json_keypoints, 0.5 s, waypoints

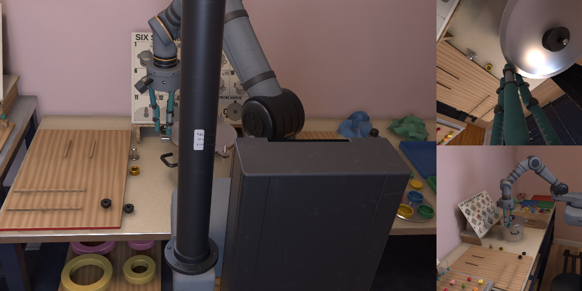R 559 207 182, 2 0 -100, -6 -100 0, 28. Base. Camera -600 219 864, 83 -12 -54, -11 -99 7
{"arm": {"points": [556.2, 206.8, 302.4, 560.4, 230.4, 182.5, 557.4, 182.9, 182.5]}, "base": [0.0, 0.0, 0.000]}

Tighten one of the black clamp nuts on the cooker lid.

{"arm": {"points": [557.2, 207.2, 302.6, 566.4, 213.1, 182.7, 551.3, 200.0, 182.5]}, "base": [0.0, 0.2, 0.000]}
